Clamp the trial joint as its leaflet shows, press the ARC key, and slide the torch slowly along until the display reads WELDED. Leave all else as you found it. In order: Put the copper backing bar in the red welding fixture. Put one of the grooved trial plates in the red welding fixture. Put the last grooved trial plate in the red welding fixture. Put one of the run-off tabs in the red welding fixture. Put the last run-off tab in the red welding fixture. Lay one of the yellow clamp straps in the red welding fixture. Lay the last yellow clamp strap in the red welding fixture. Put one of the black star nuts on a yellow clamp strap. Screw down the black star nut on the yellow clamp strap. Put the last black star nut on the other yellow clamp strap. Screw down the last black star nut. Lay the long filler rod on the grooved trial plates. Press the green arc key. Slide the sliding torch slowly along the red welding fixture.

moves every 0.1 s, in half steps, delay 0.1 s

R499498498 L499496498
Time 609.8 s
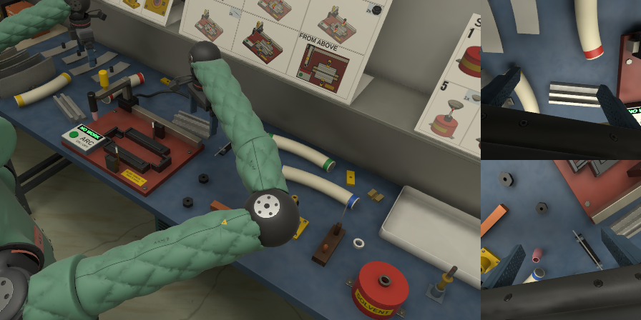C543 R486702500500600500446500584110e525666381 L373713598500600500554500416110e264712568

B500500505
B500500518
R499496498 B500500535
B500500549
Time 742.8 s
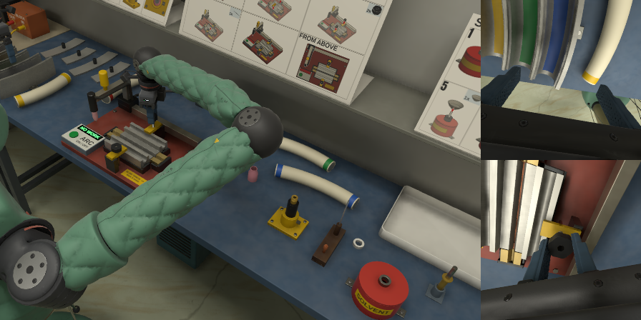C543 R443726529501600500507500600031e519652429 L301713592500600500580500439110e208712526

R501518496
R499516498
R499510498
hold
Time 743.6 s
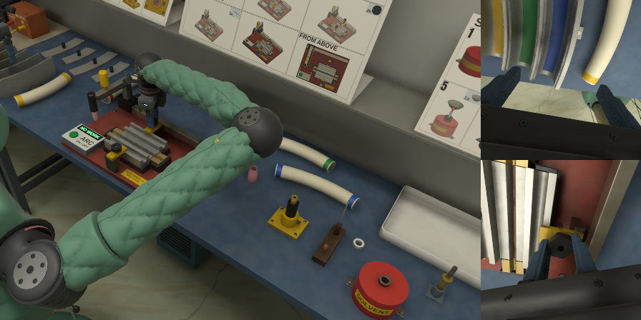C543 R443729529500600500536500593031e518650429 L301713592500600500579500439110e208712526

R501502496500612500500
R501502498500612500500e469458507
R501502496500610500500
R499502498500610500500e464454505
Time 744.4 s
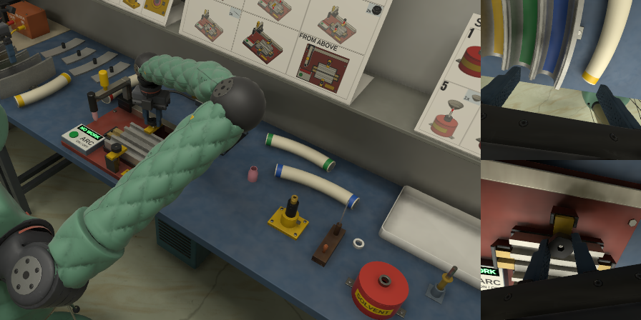C543 R443729529500600500593500462031e505629427 L301713592500600500579500439110e208712526

R499502496500612500500
R499502498500610500500
R499502496500610500500e435450512
R499502496500610500500
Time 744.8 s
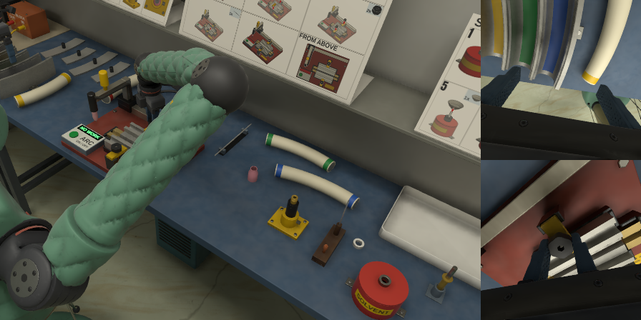C543 R443729529500600500538500408031e493618426 L301713592500600500579500439110e208712526

R499502496500612500500
R499502496500612500500
R499502496500612500500e410452520
R499502496500612500500
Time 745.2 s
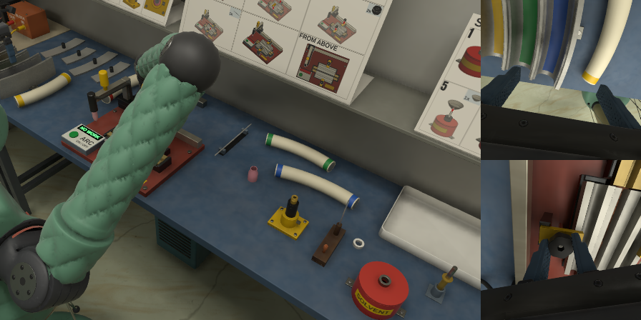C543 R443729529500600500460500408031e477606426 L301713592500600500579500439110e209712526

R499502496500602500510
R499502496500566500509
hold
R502500499
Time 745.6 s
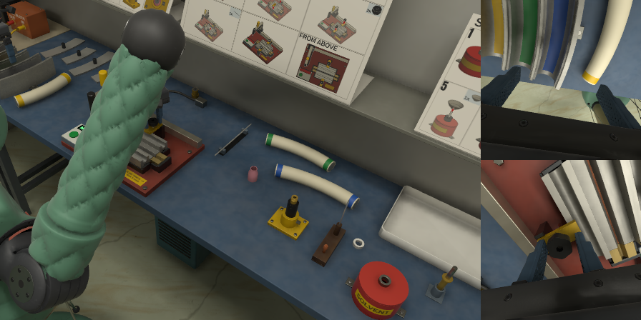C543 R443730529500600500421500438040e465600427 L300713592500600500580500439110e209712526

R502496499500492500500
R501496496500456500500
R499496496500414500500
R501498496500394500500
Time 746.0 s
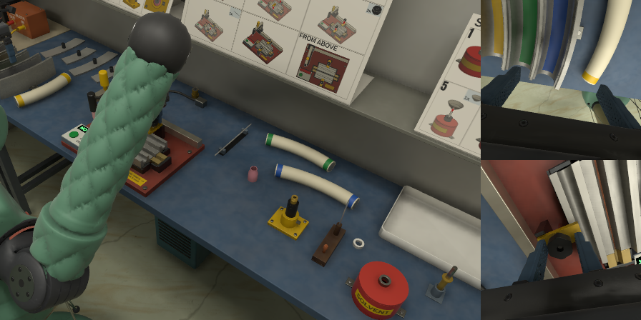C543 R443730528500600500443500417040e473603426 L301713592500600500579500439110e209712526

R502498499500388500500
R501498498500390500500
R499496498500388500500
R499496496500390500500e567562513
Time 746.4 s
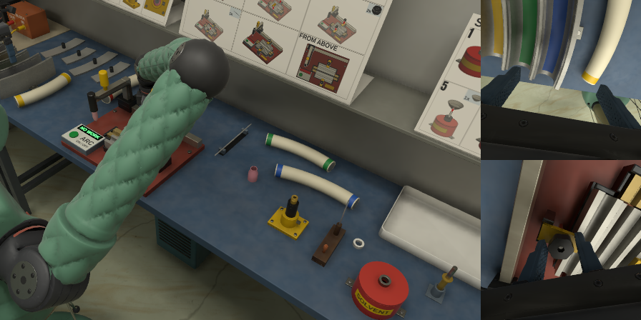C543 R443729529500600500522500402040e491616426 L301713592500600500580500439110e209712526

R501496496500390500500
R501498498500390500500
R501498498502390501500e551564517
R501498498502390501500
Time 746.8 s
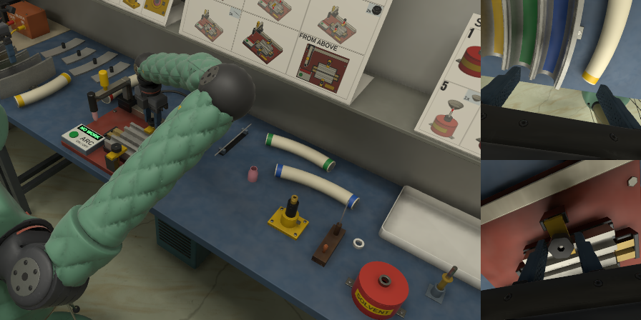C543 R443729529500600500585500448040e503628427 L301713592500600500580500439110e208712526

R499496496500388500500e541560517
R499498496500388500500
R501496498500388500500e533558517
R501498498500386500500
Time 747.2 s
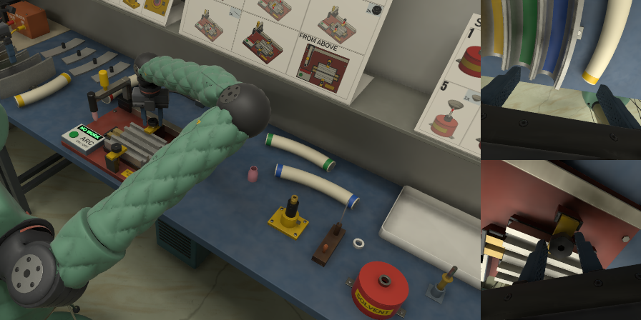C543 R443729529500600500596500527040e512639428 L301713592500600500580500439110e208712526

R501496498500388500500e527554517
R501498496500388500500
R499498496500390500500e520550518
R499498496500388500500
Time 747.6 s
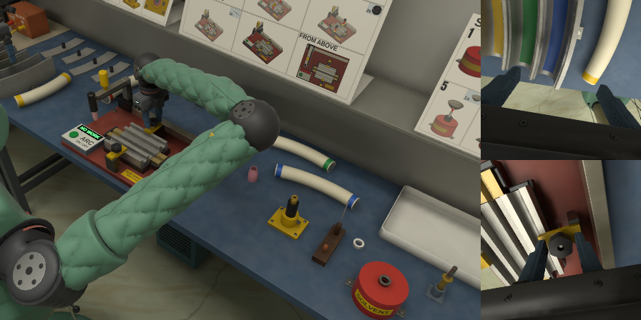C543 R443729528500600500548500588040e518649429 L301713592500600500580500439110e208712526

R501498498500388500500e516548519
R501498498500388500500
R501498498500390500500e512546518
R501498498500388500500
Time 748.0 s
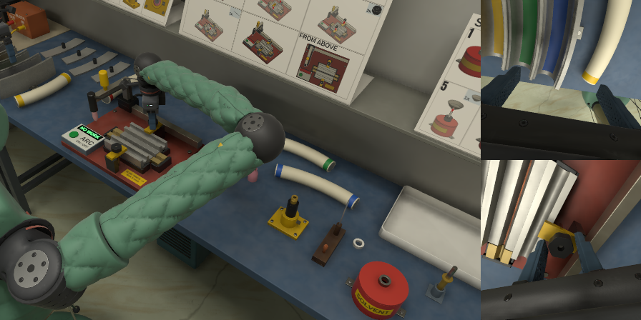C543 R443729528500600500469500595040e522658430 L301713592500600500579500439110e208712526

R501496498500388500500e510542517
R501498496500388500500
R499498496500388500500e508540517
R501498496500390500500
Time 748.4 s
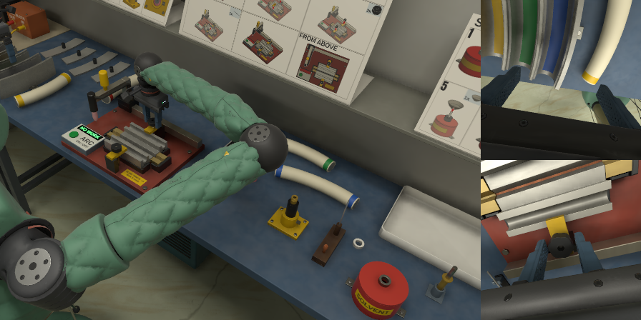C543 R443729528500600500410500544040e525666431 L301713592500600500580500439110e208712526

R501498498500394500500e504536516
R501498498500432500500
hold
hold
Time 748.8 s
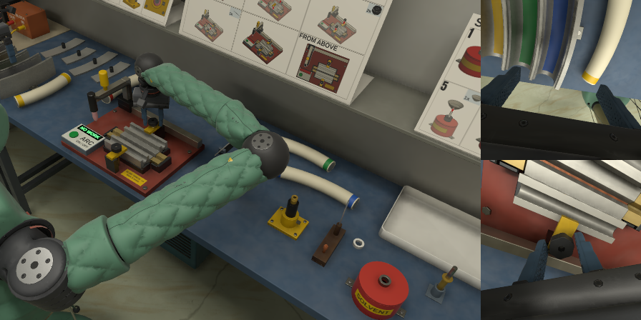C543 R443729529500600500400500494040e526671432 L301713592500600500579500439110e208712526

hold
R501498498500500500460
hold
hold
hold
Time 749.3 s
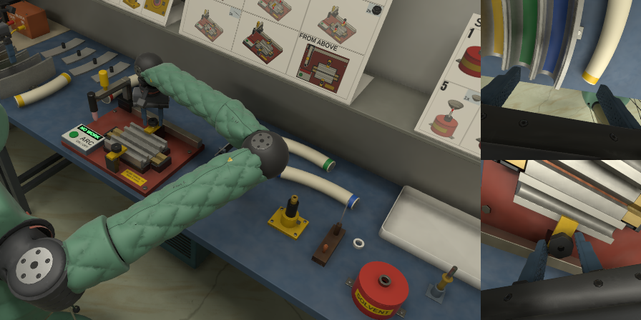C543 R443729529500600500400500494031e526671432 L301713592500600500579500439110e208712526

hold
hold
R501496496500508500500
R501496496500544500500
R501496496500586500500e488476505
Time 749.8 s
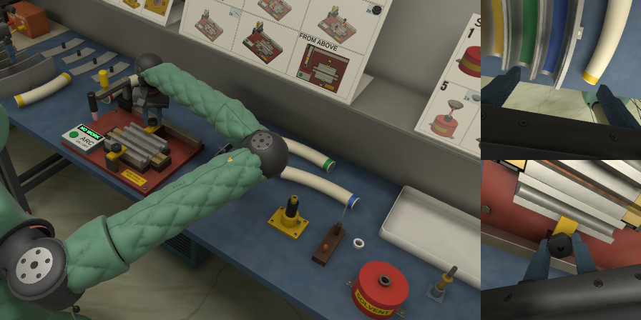C543 R443729529500600500400500499030e525670432 L301713592500600500580500439110e208712526

R501496496500608500500
R501496496500612500500e484466504
R501496496500614500500
R499496496500612500500e483466504
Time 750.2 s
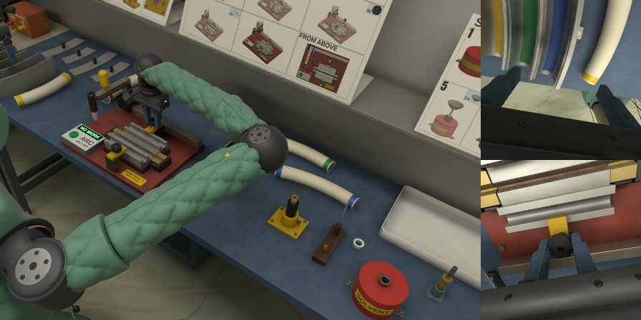C543 R443729529500600500427500568030e523662431 L301713592500600500580500439110e208712526

R499496496500612500500
R499496496500612500500e478462505
R499496496500612500500
R499496496500612500500e476460506
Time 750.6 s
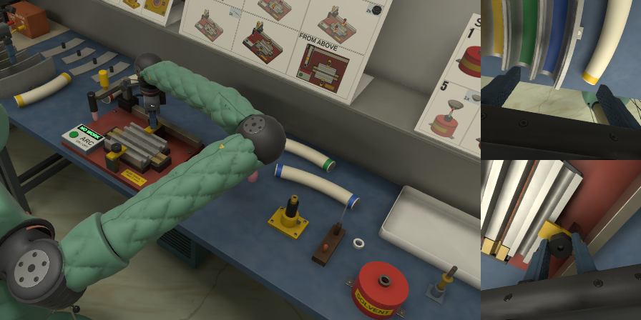C543 R443729529500600500500500600030e520654430 L301713592500600500579500439110e208712526

R499496496500612500500
R499496498500614500500e472458505
R499496498500612500500
R499496498500612500500e467456506
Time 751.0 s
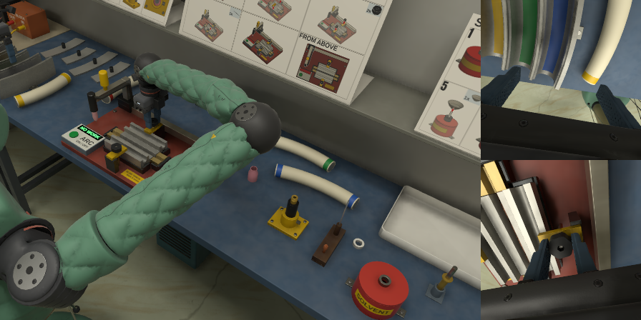C543 R443729529500600500573500568030e515645428 L301713592500600500579500439110e208712526

R499496498500610500500
R499496498500612500500e463452507
R501496498500610500500
R499496498500612500500e455450505
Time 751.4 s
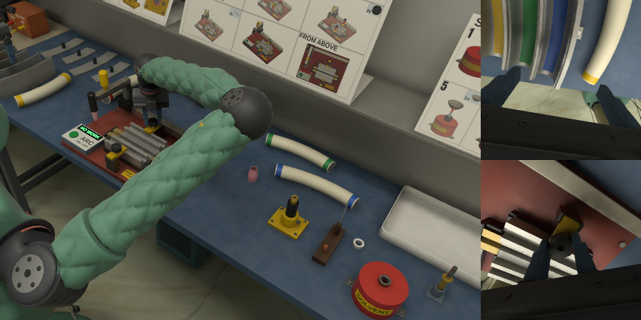C543 R443729529500600500600500495030e508634427 L301713592500600500579500439110e208712526

R501496498500614500500
R501496498500612500500e449450507
R501496498500610500500
R501496498500612500500e437446511
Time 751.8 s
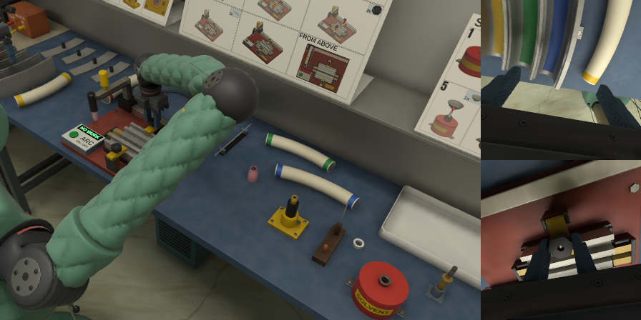C543 R443729529500600500566500424030e498622426 L301713592500600500580500439110e208712526

R501496498500612500500
R501498498500614500500
R501496498500612500500
R501496496500610500500e414450515
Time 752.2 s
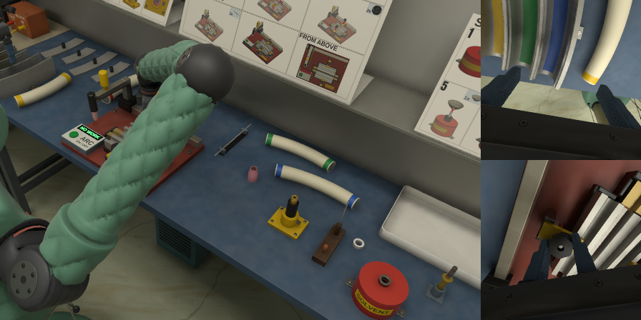C543 R443729529499600500490500401030e484610426 L301713592500600500580500439110e208712526

R501496496500612500500
R501496496501606498510
R501496496501564498500
R501496496500524500500
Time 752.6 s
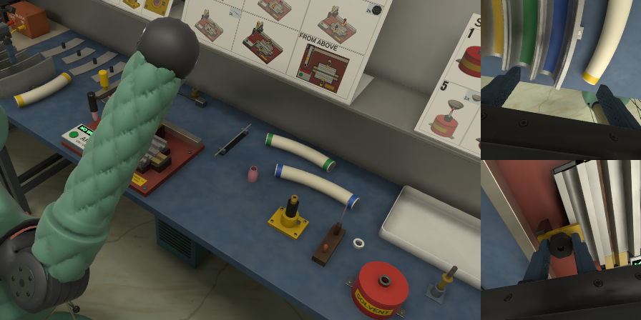C543 R443729529500600501424500435040e467601427 L301713592500600500580500439110e209712526

R503498497
R503498497500492500500
R499498498500454500500
R499498498500414500500
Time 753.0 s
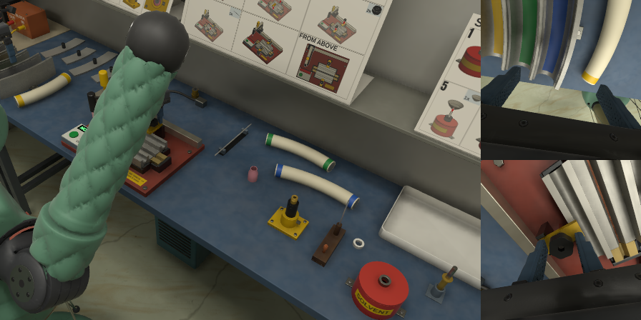C543 R443729529500600500429500429040e470602426 L301713592500600500579500439110e209712526

R501498498500392500500
R501498496500390500500
R499498496500388500500
R499498496500388500500
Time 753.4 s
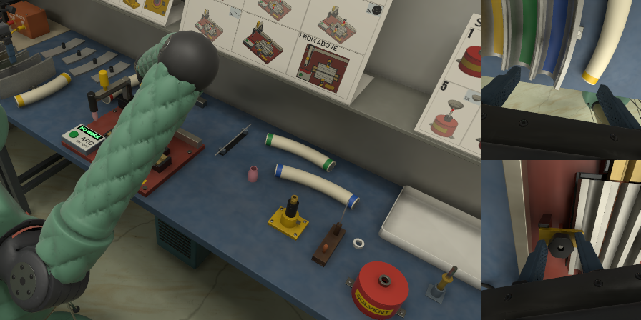C543 R443729529499600500490500400040e488613426 L301713592500600500579500439110e209712526

R501496498502388501500
R501496498502388501500e560564516
R501498496500388500500
R499498496500388500500
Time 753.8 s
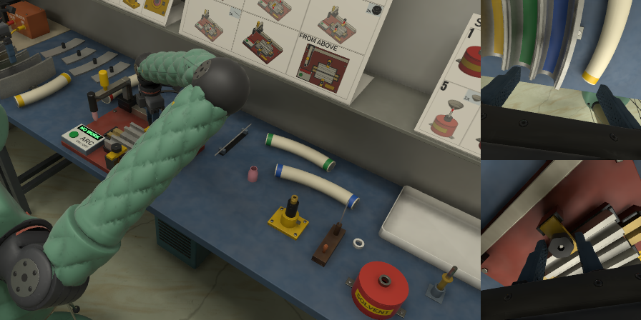C543 R443729529500600500566500425040e501626426 L301713592500600500580500439110e208712526

R501500498500388500500e545564518
R501498498500390500500
R501498498500388500500e537560518
R501498496502388501500
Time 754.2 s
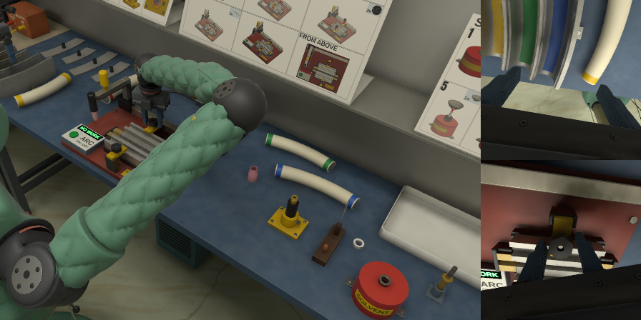C543 R443729529500600499600500497040e511638428 L301713592500600500579500439110e208712526

R501498496500390500500e528554518
R501498496500388500500
R499498498500386500500e520552520
R501498498500388500500
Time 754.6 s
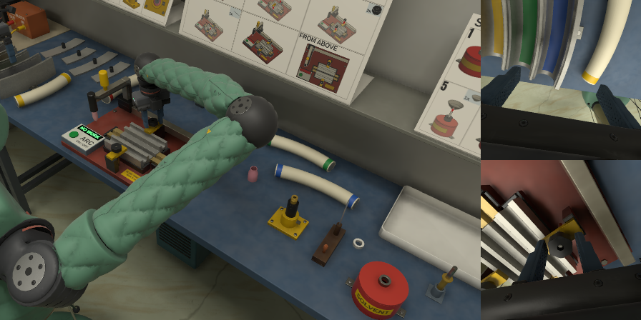C543 R443729528500600500571500570040e517648429 L301713592500600500579500439110e208712526

R501496498500390500500e516548517
R501498498500390500500
R499498496500388500500e514546518
R499498498500390500500
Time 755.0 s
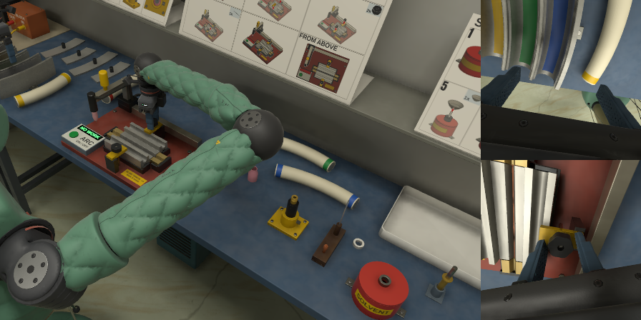C543 R443729529501600500498500600040e521657430 L301713592500600500580500439110e208712526

R501498498500388500500e510542517
R501500498500388500500
R501496496500388500500e511542513
R501498496500388500500
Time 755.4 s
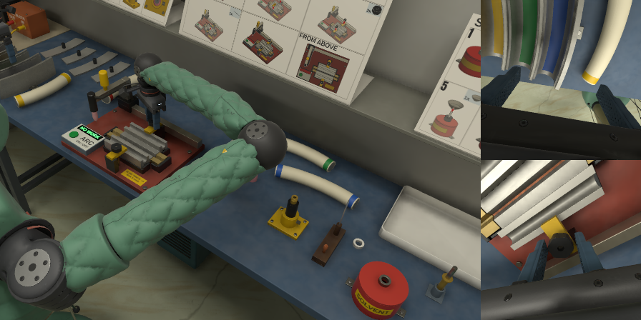C543 R443729529500600500426500567040e524665431 L301713592500600500579500439110e208712526

R501496498500390500500e506538516
R499498498500396500500
R501498498500434500500
hold
